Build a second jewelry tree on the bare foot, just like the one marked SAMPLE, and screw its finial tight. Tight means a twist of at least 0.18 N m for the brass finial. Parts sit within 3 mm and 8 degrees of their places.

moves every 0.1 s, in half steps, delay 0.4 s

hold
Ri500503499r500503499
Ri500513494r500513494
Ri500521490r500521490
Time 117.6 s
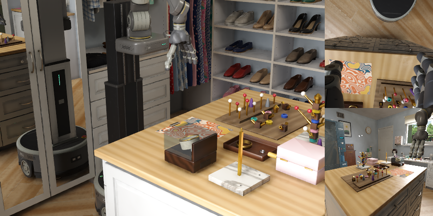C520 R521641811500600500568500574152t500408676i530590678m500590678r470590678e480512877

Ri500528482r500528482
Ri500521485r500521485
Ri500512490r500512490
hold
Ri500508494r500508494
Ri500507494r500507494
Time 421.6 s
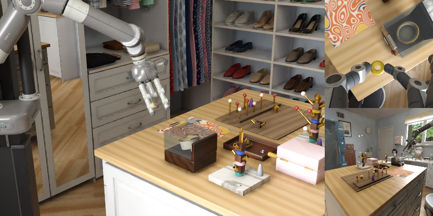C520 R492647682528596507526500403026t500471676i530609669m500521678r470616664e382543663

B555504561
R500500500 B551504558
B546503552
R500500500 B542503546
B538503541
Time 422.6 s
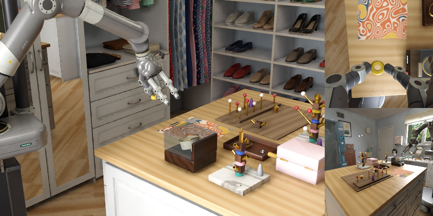C520 R490647704521596519567500426026t500471676i530609669m500521678r470616664e401543638

B505501505
B504501504
B511501509
B521501514
B532501515
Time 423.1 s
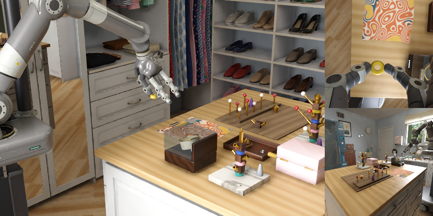C520 R491647705520596521572500430026t500471676i530609669m500521678r470616664e405543634

B541501517
B548501522
R500500502 B555501526
B560501530
B564501533
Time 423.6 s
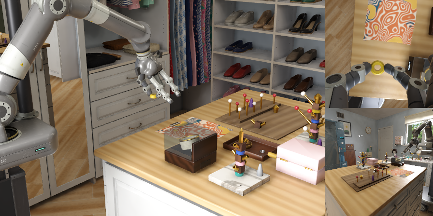C520 R492647705519596522577500436026t500471676i530609669m500521678r470616664e412543628

B566502535
R498500500 B566502537
B565501536
B562501534
B558501534
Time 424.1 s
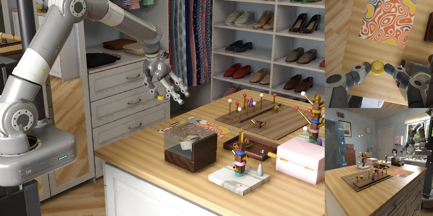C520 R500647700516596524584500445026t500471676i530609669m500521678r470616664e432543612

B552501530
B544500526
B535500521
B526500517
R500498500 B517500511
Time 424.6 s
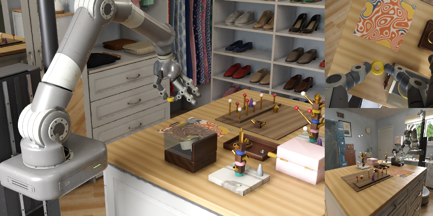C520 R510647695512596526591500459026t500471676i530609669m500521678r470616664e454543599

hold
hold
R496500500
hold
hold
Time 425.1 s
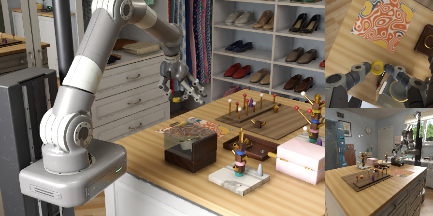C520 R515647693510596527593500463026t500471676i530609669m500521678r470616664e463543595

hold
hold
R508494488500504500500 B500500500
R520488470500508500500
R536486448502514498500
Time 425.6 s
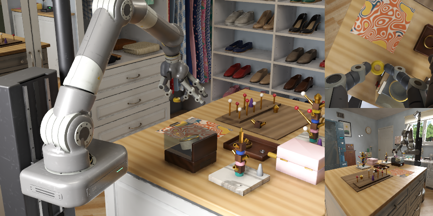C520 R514647693511596527593500463026t500471676i530609669m500521678r470616664e463543595

R548488430502518498500
R555490418502522500500
R561492412502526500500
R563494410502528498500
R563494410502530498500t500505499r500499500
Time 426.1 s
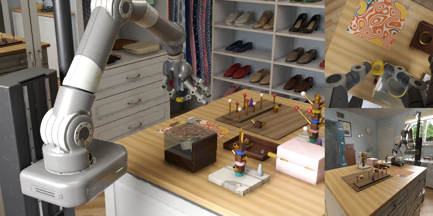C520 R520645685514595527590499456026t500471676i530609669m500521678r470616664e462540589

R561496410502530498500t500504499i500499501m500496499
R563496410502530498500t500505499m500495499
R563496410502530498500t500504499i500498501r500502498
R561498410502528498500i500499500
R563498410502528496500
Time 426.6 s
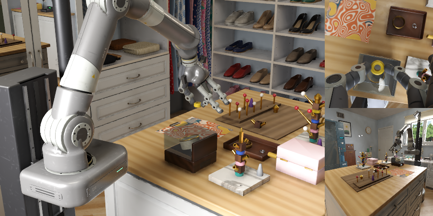C520 R537643661521595525575500434026t500471676i530609669m500521678r470614666e461535578

R563498410500528496500i500501499r500506495
R561500414500526498500i500502499
R559504418502524498500r500507495
R546508432502518498500
R532510450500514500500
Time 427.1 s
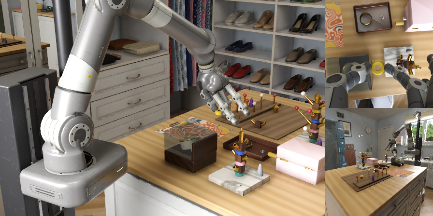C520 R555642636530593520555501416026t500472676i530607670m500522678r470609669e462533572

R516514474
R506516492
R500510500500500498500
R500504500
R498500500
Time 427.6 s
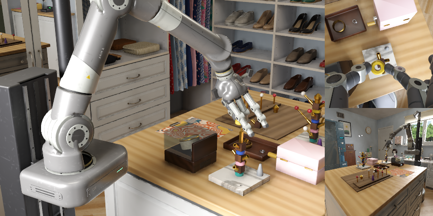C520 R568644618533593516539502408026t500472676i530609669m500522678r470615666e466534570

hold
hold
R500502500500502502500
R498508500
R498516500
R498520500
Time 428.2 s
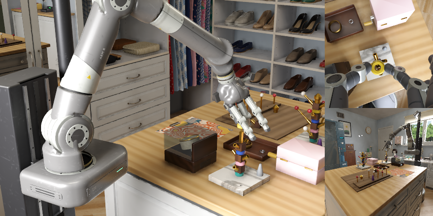C520 R568646618534593516539501408026t500472676i530609669m500522678r470615665e466534570

R500516498
R500510498
R500508500
R500510500
hold
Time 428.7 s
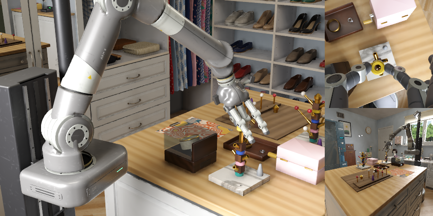C520 R568650618533593515538502407026t500472676i530609669m500522678r470615665e468535571

R500502500
hold
hold
R500512500502500502500
R500524500
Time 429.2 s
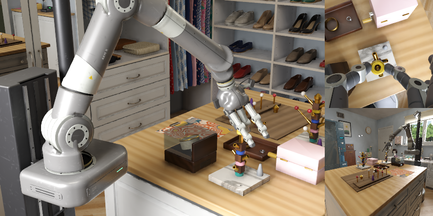C520 R568652618533593515538502407026t500472676i530609669m500522678r470615665e469535572

R500532500
R500532500
R498526498
R500518498
R500508498
R500502500t500502499m500496499
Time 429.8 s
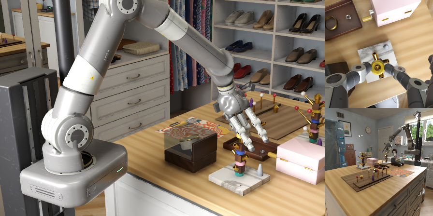C520 R568658618532593516538503407026t500472676i530609669m500522678r470615665e472537573

Rt500501500m500499500
Rt500499500m500501500r500501500
Rt500498500m500502500
Rt500496500m500504500
Rt500495500m500505500r500500501
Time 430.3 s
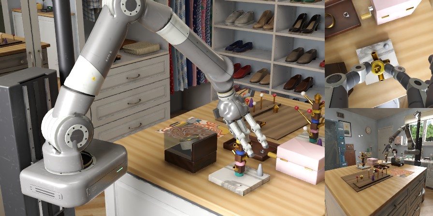C520 R568661618532593516538503407027t500471676i530609669m500522679r470615665e473538574

Rt500493500i500507495m500509500r500505496
Rt500497500i500511492r500507495
Ri500512491
Ri500509493
Ri500506495r500505496
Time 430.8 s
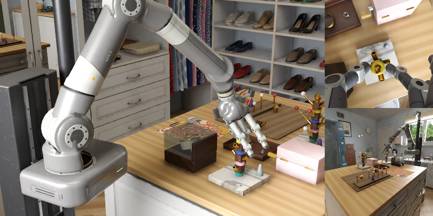C520 R568661618532593516538503407037t500467676i530610668m500527679r470617664e473538574

hold
hold
R500484500
R500464498498500502500r500501499
R508440494498500504500
R518426490498500506500
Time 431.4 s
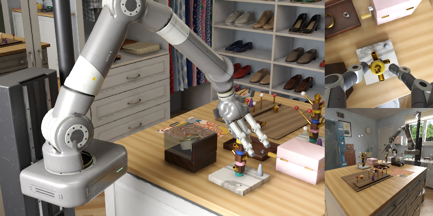C520 R568661618532593516538503407044t500465676i530624658m500532679r470624658e473538574

R534422484496500508500
R540430480496500508500t500505500m500495500
R532450484498500506500t500503499m500495498r500499501
R520470490498500504500t500506498i500495504m500490497r500495504
R508484496t500501499i500501499m500498499r500499500
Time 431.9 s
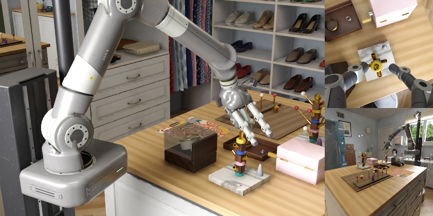C520 R571647616530594515538503407044t500465676i530624658m500532679r470625657e470536571

Rt500503499i500499501m500496499r500498501
Rt500501501i500503497m500502502r500503497
Rt500501500i500501500m500499500r500502499
Rt500504500i500495504m500494499r500498502
Rt500500501i500501499m500501501r500501500 B495500496
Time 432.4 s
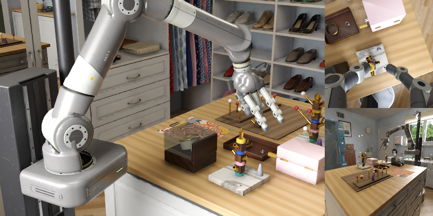C520 R577637613526596513537502407033t500470675i530623658m500525677r470622659e473537570

R500500500 B485500491
B474500485
Rm500502500 B465501480
B456501474
R500500496 B448501470
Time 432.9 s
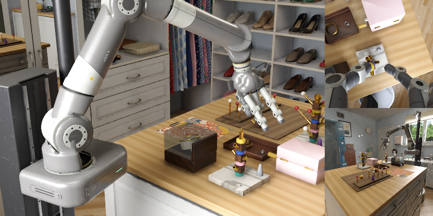C520 R575637612526596512536502407031t500471676i530623658m500526678r470624657e470537571

B442502466
B438502463
B436502463
B434502461
B434503461
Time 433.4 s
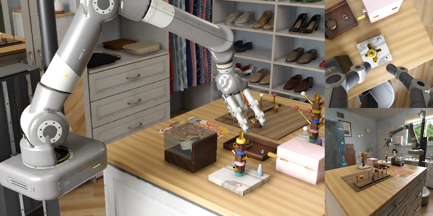C520 R559637609527596509526502404033t500470676i530624657m500527678r470625657e450537579

B437502463
B442502467
B447502469
B453502473
B462501479
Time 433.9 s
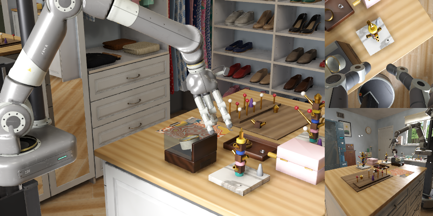C520 R536637608528596505512502401033t500470676i530624657m500527678r470625657e424537594

R502500500 B472501485
R504502500 B482501490
B492500496
B496500496
B494500491
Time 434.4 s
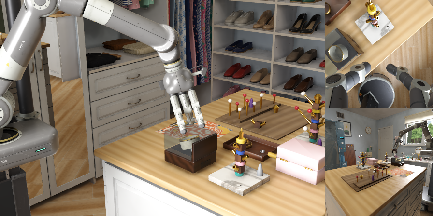C520 R520637609529596502502502400033t500470676i530624657m500527678r470625657e408537605

B488501484
B481501478
B476501474
R498498500 B471501469
B466501462
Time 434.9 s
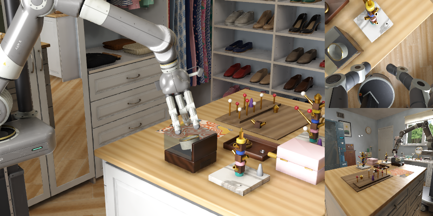C520 R517637606529596501498502400033t500470676i530624657m500527678r470625657e405537607

B460502456
B456502451
R498500500 B451503447
B448503441
B444503437
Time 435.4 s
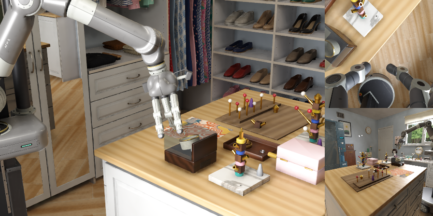C520 R503637596528596497483502401033t500470676i530624657m500527678r470625657e394537614

B440504433
R500500500 B437504429
B435505427
R500500500 B433505424
B430505422
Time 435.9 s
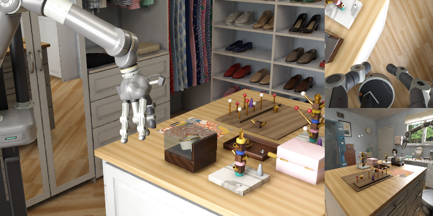C520 R479637586527596490460502409033t500470676i530624657m500527678r470625657e377537629

B429506421
B428506419
B428506420
B428506419
B429506420
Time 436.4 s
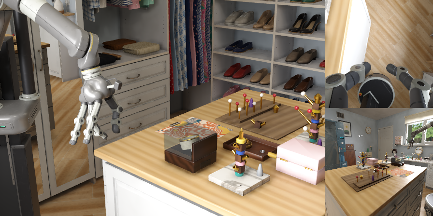C520 R445637581523596483434502425033t500470676i530624657m500527678r470625657e362537652

B429506422
B430506423
B432505425
B434505428
B436505430
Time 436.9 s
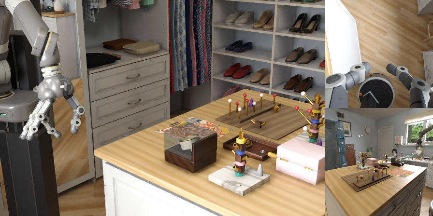C520 R414637586517596477415502447033t500470676i530624657m500527678r470625657e354537681

B439504434
B443504439
B446504442
R500500498 B450503447
B455502453
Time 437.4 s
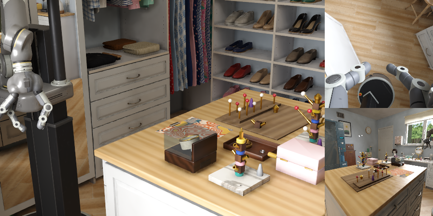C520 R386637600510596473404502473033t500470676i530624657m500527678r470625657e355537708

B459502458
B464502462
B469501468
R500500500 B474501475
B479501481
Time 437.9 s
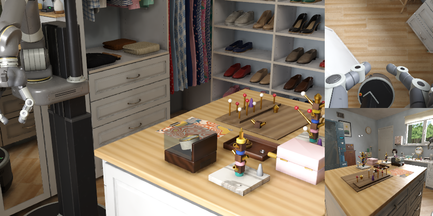C520 R367637616503596471400502496033t500470676i530624657m500527678r470625657e361537727

B484500487
R502500500 B490500492
hold
B496500502
B488500512
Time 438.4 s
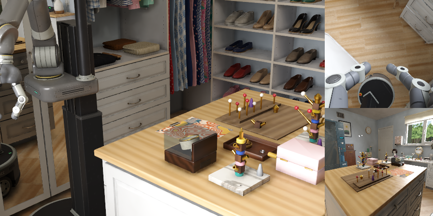C520 R361637624501596471400502505033t500470676i530624657m500527678r470625657e366537736

B478500526
B469499542
R506498502 B460498555
R504500500 B452497564
R504498502 B446496571
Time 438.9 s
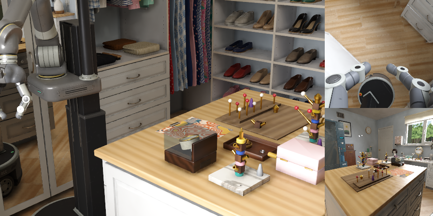C520 R374637628502596471400503501033t500470676i530624657m500527678r470625657e372537740

R504498504 B442495576
B439495578
R500500502500498500500 B437495578
B437495577
B440495575
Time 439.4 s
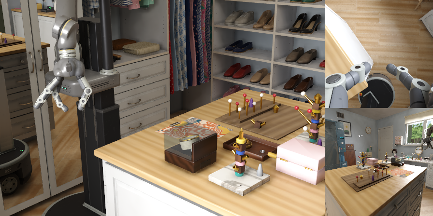C520 R438637652509596473403502476033t500470676i530624657m500527678r470625657e405537759

B444495569
B450496560
R494498498 B456497550
B464497541
R496500496 B473498531
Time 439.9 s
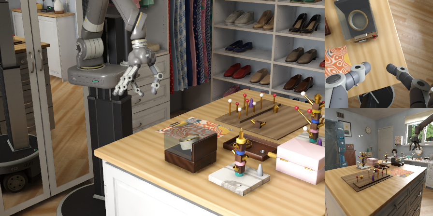C520 R494637694516596476413502451033t500470676i530624657m500527678r470625657e438537791

B484498517
R492502494 B494498506
R494502494500502498500
hold
R502498502500500500500
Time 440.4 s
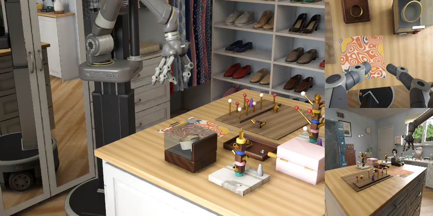C520 R520637724519596478421502439033t500470676i530624657m500527678r470625657e451537812

hold
hold
hold
B502500503
B508500512
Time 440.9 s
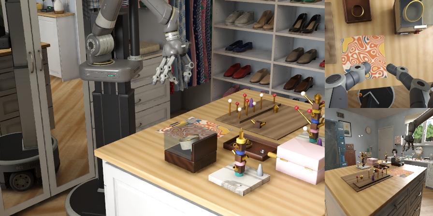C520 R520637723519596478420502439033t500470676i530624657m500527678r470625657e451537813

B516500527
R500500498 B524501544
R504500500 B532502558
B538503568
R502502500 B542504574
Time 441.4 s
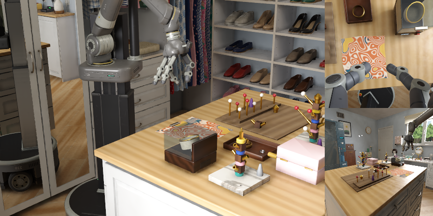C520 R522637723520596479422502437033t500470676i530624657m500527678r470625657e451537810

B545504578
B546504578
B545505577
B543504573
B540504564
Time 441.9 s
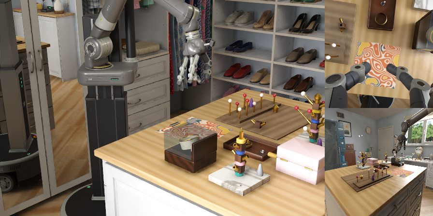C520 R550637731524596484439502421033t500470676i530624657m500527678r470625657e459537798

B534503555
R498498500 B527503542
B519502529
R498498500 B511502515
R496500496
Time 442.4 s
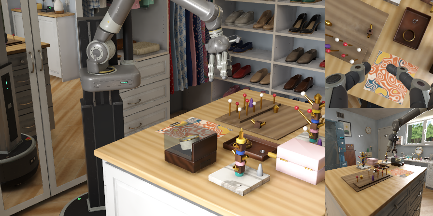C520 R578637747527596491463502407033t500470676i530624657m500527678r470625657e471537788

hold
hold
hold
hold
R502498504498494500500 B500500500
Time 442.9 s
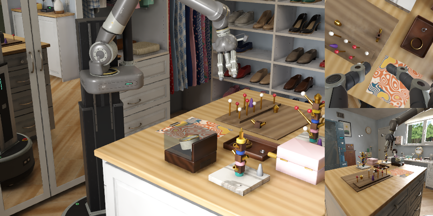C520 R581637750528596492467502406033t500470676i530624657m500527678r470625657e474537786

R504498510496488502500
R510502516496480502500
R514508520494472502500
R514512522492466504500
R514512524490464504500
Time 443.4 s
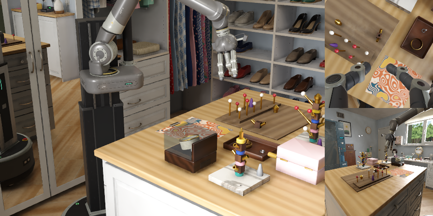C520 R581636751528596492472500404033t500470676i530624657m500527678r470625657e474537786

R514512522490464502500
R514512524492464502500
R512514522492464504500
R514516522492462504500
R514514522492464502500
